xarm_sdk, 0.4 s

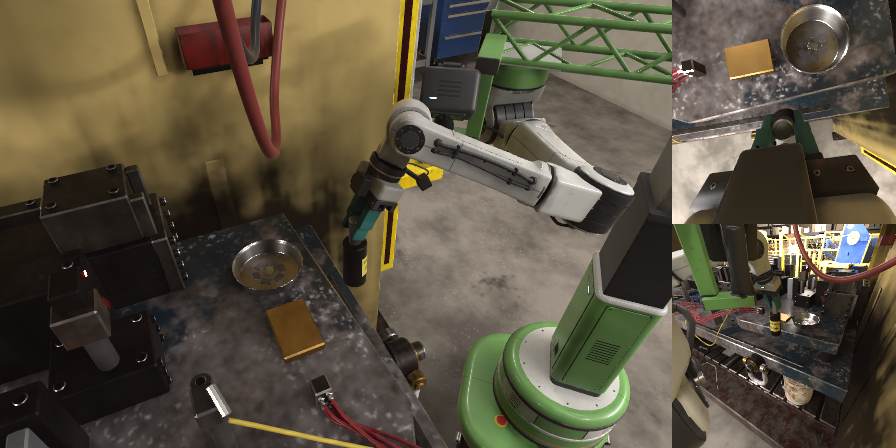R 552 422 295, 32 31 -89, 70 -71 0, 29. Camera 348 1029 859, 28 -70 -65, -93 -36 -1
arm.set_servo_cartesian([552.1, 421.7, 294.5, 179.8, -26.6, 44.9])
arm.set_gripper_position(260)

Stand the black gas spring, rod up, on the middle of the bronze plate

arm.set_servo_cartesian([560.4, 504.8, 332.9, 179.9, -27.0, 45.0])
arm.set_gripper_position(0)
